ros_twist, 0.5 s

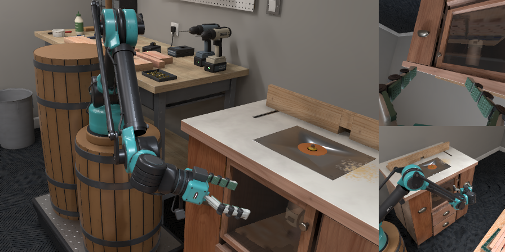R 997 -78 872, 49 80 -34, -85 52 0, 116. Camera 1538 -717 1425, -71 59 -39, 63 78 4

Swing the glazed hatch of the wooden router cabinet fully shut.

finished: true
